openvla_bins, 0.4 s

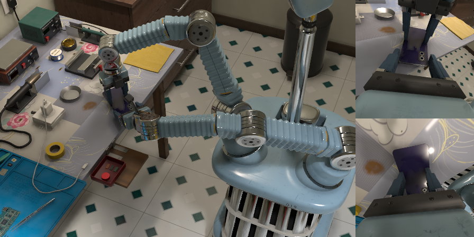R -223 -81 1886, 4 70 71, 87 -38 32, 54. L -181 -29 1835, -42 -26 87, 87 -37 32, 76. Camera 1998, -4 -70 -71

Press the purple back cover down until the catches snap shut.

129 121 121 128 127 128 167 127 128 128 128 128 128 244
